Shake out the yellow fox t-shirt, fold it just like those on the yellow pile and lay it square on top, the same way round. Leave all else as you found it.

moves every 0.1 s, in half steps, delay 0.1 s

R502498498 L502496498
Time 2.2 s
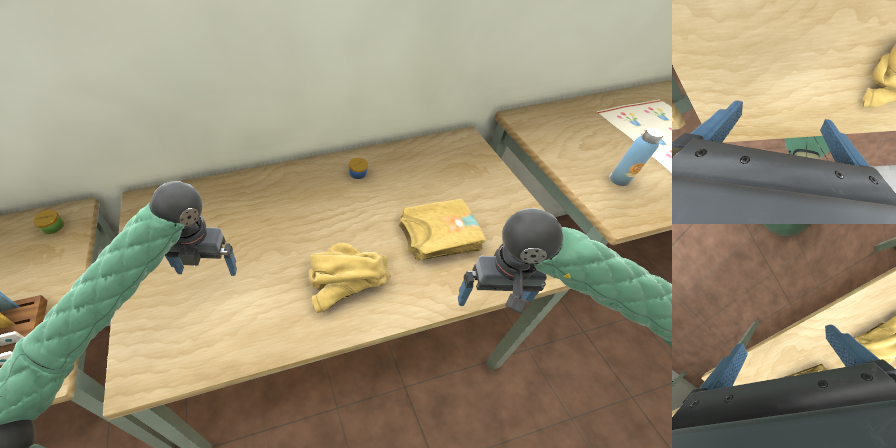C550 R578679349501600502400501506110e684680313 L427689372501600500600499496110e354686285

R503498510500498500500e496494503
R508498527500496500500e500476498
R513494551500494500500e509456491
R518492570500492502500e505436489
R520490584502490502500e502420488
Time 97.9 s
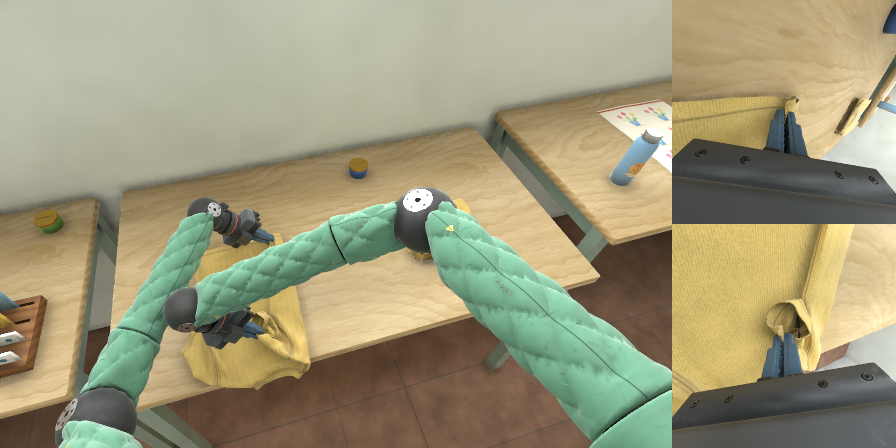C550 R449726355553584513571448548003e539633363 L452728426566572519570431519003e400681291

hold
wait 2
R504496499500500500515 L502492498500500500514
R504492499500500500523 L502488498500500500523
R504490499 L500484498
R502488500500500500507 L495484497500500500513
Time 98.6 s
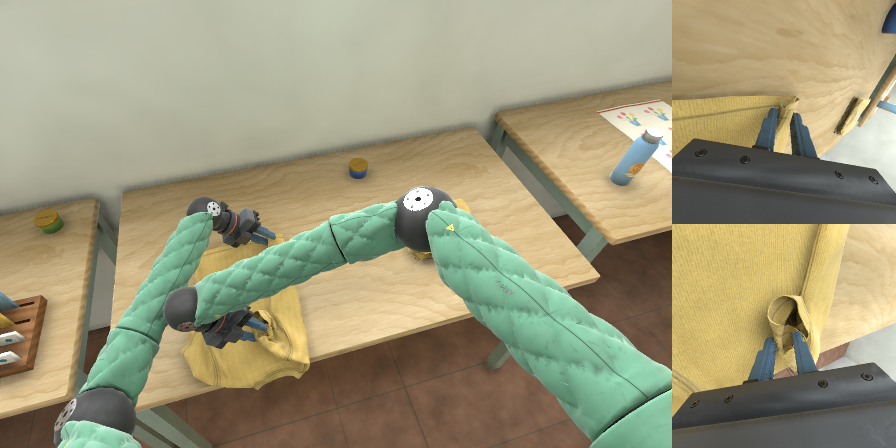C550 R450726355553584513571448548026e540632364 L452727426566572519570431519026e399681291

R495488497e481492493 L489484495
R487484494500500502500e475482491 L481486493500500502500
R477480491498500512500e481474497 L470484488497500510500
R468474490493500521508e503480504 L459480483495500519508
R460462487490500530500 L447464481492500527500
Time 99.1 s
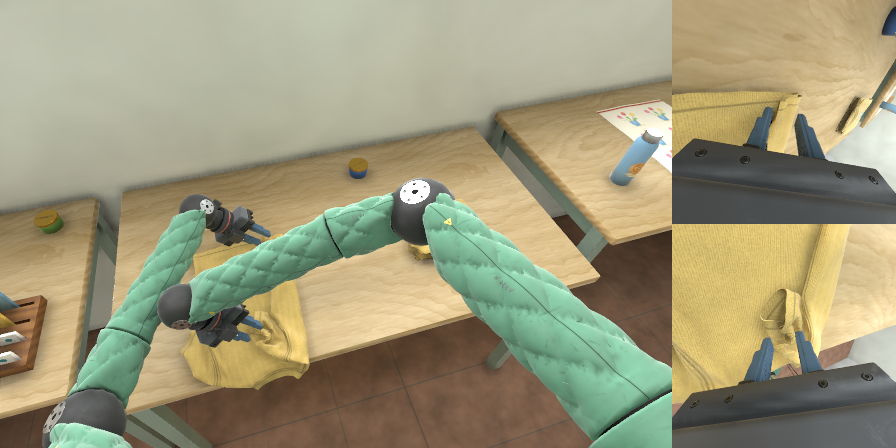C550 R446722354548587513573452549040e538627364 L447725424563575519573434520040e396679290

R453452484491500534500 L434456477490500532500
R455448484491500534500 L424446474491500534500e465438511
R455446484491500534500 L417446471489500536500
R460452487488500532500 L420450475489500536500
R466458489490500530500 L434462479488500532500
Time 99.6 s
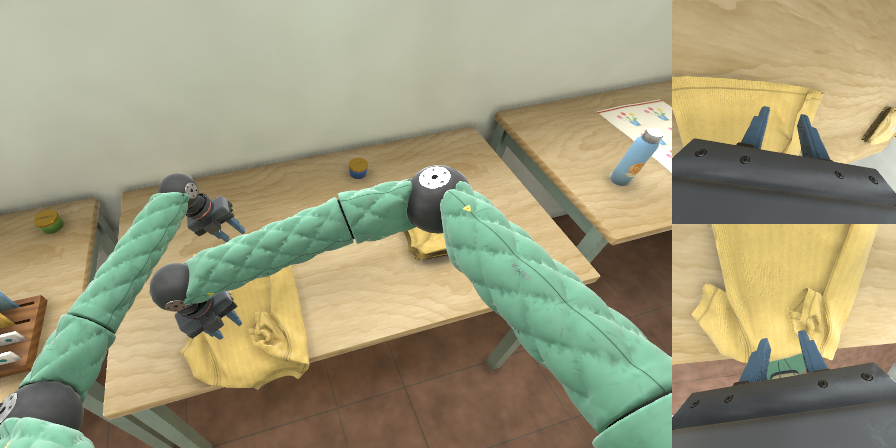C550 R434710351522597505583479552040e544623367 L428714419539591512588459525040e385665288

R483474492493500521500 L460476485493500521500
hold
hold
hold
hold
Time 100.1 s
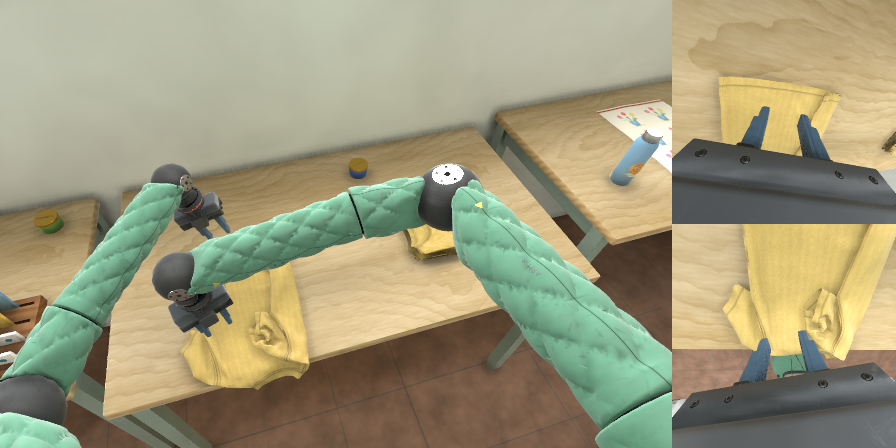C550 R431706350510599501585491552040e549624369 L421710417527596508592471526040e382659289

hold
hold
R504498499 L506496499
R504498499
hold
hold
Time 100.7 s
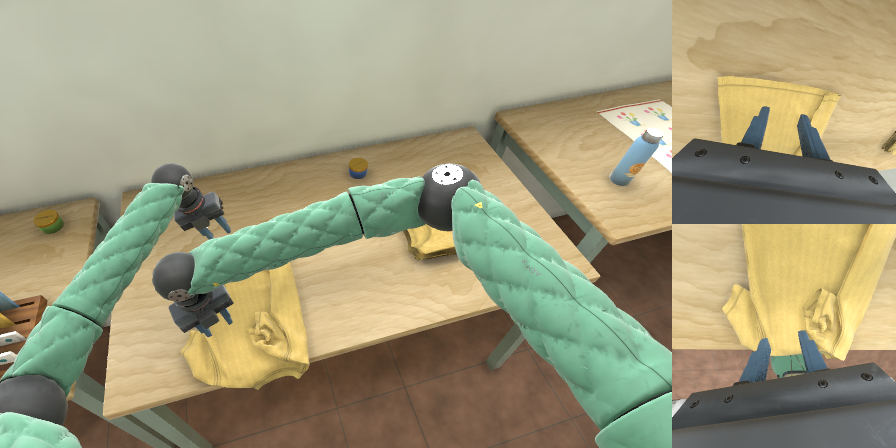C550 R431706350510599501585491552040e549624369 L421710417527596508592471526040e382659289

R492498497500508500500 L493496495498500502500
R479498495502516500500 L482496490499500504500
R469500494502526502500 L472498486499500506500
R463502497502530502500 L466502485499500508500
R462504499500534502500 L464504485497500508500
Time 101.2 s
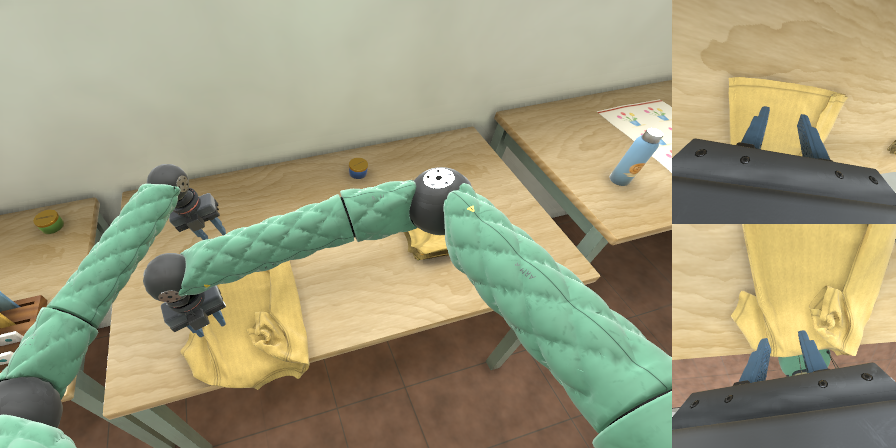C550 R426707350510600500591491541040e545625367 L417711415525597507593474526040e380658288

R461506497500534502500 L466506487497500508500
R464508499500536502500 L470510488497500508500
R465510499502536502500 L472512490497500508500
R469512498502536502500 L474512489497500508500e506494511
R471514496502534502500 L476512489497500508500
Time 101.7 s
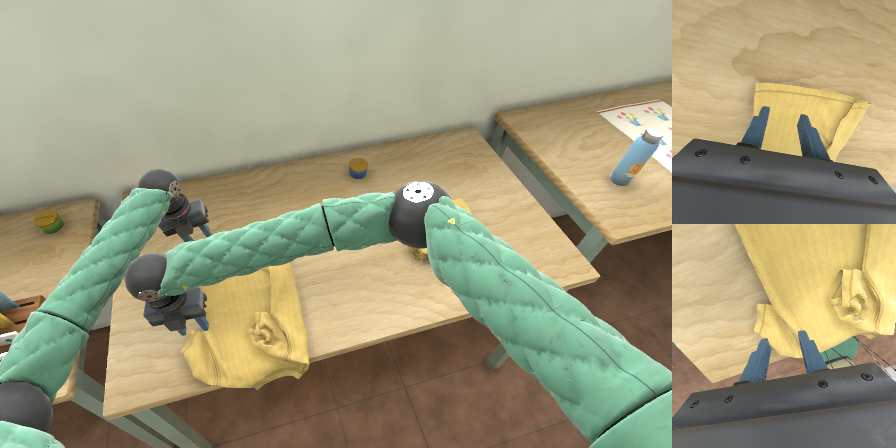C550 R416709351509600498599491511040e537629363 L408714412518598505595482527040e378657286

R473518498500534502500 L480516489497500508500
R476524499503534504500 L482520490497500508500
R478532501503536504500 L483528492499500508500
R480536499502534502500 L487532494499500508500
R486532498500526502500 L491530495499500506500
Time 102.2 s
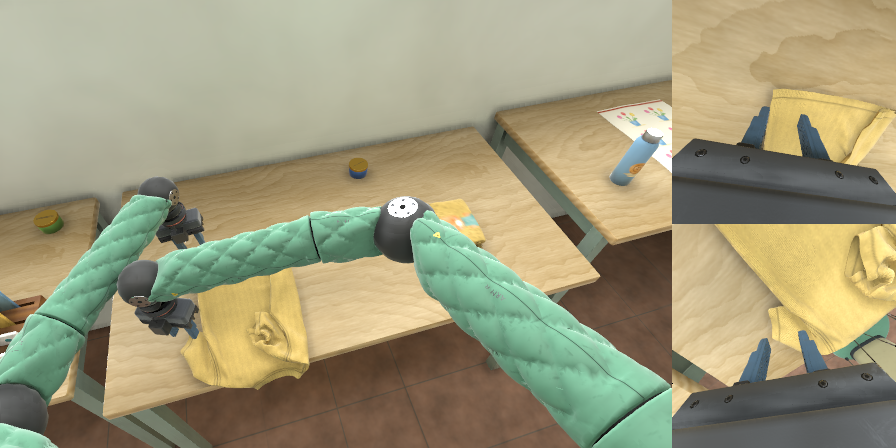C550 R410717351506600497598493480040e531634359 L402721410511599503596489527040e377657285

R492520499500518502500 L495520497499500504500
R498508500
L504498497500500502500
hold
R502496498 L502496498
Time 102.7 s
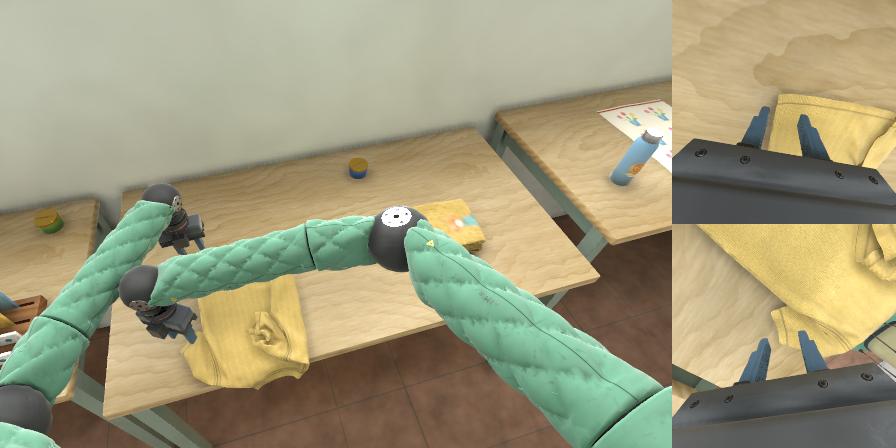C550 R408721351505600496595494469040e529638357 L401725410508600502596492527040e378658285

hold
hold
hold
R502496500 L502496500
hold
hold
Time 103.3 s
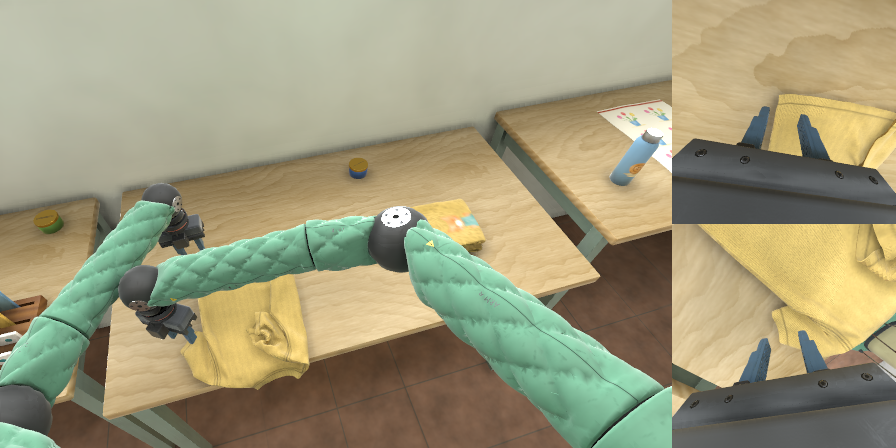C550 R408721352505600496595494469040e529638357 L401725410508600502596492527040e378658285

R502496498 L502496498
hold
R504508497 L502506500
R504526497 L503520506
R506540497 L501532508
R504540497 L501530504
R504534499 L502522500
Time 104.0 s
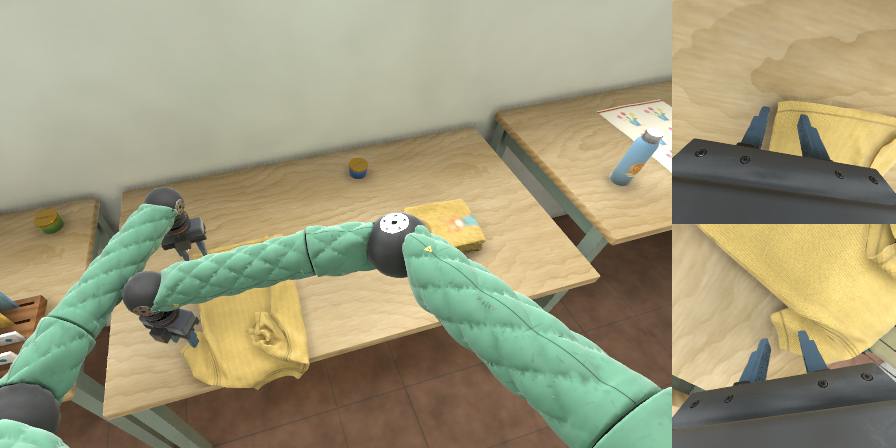C550 R408727351505600496595494469040e528641356 L401730411508600502596492527040e380660286

R504522497 L504512497
R504510497 L504506497
hold
hold
hold
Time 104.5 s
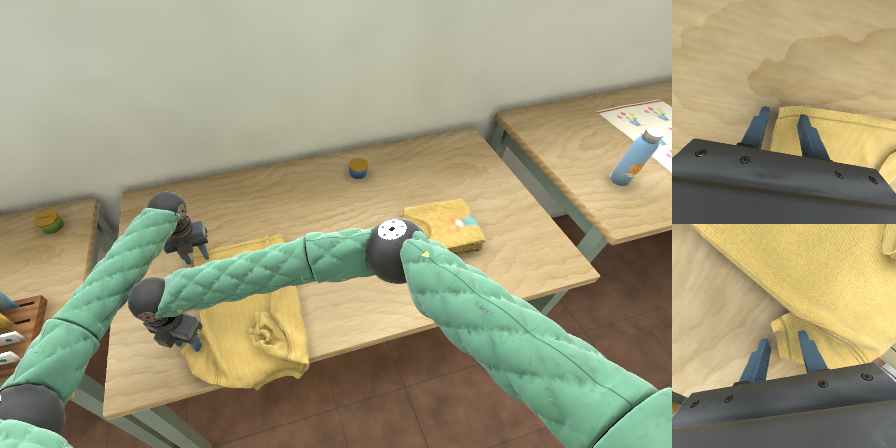C550 R408732351505600496595494469040e528644355 L401733411507600503596492527040e381661286

R504498499500502500493 L506498499500500500493
R506498499500502500487 L510498499500500500486
R508498497 L512500500
R510498497500500500487 L510498501500500500493
L510498501
R508500499500500502494 L508498501500500500494
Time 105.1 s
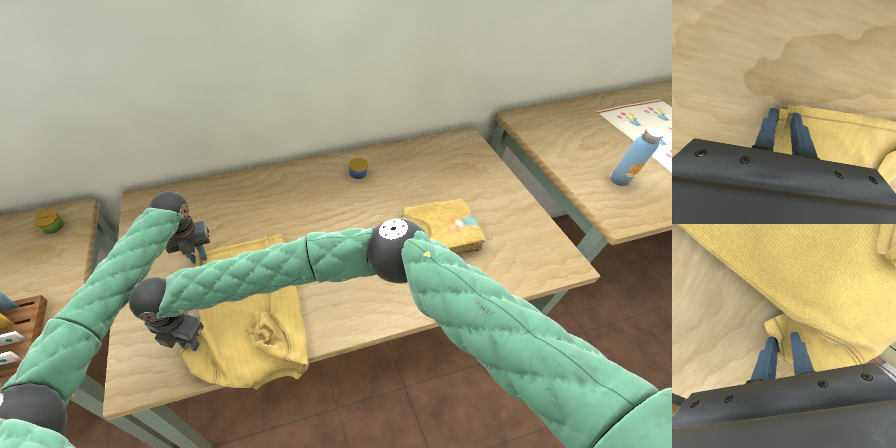C550 R409731351506600496595493468020e529644355 L402733412507600503596492527019e381662287

R508500497 L508500501
R508500497500500500495 L508500501500500500495
R508498497 L510500501
R508498497502500500495 L510500501500500500495
R508498497 L510498501
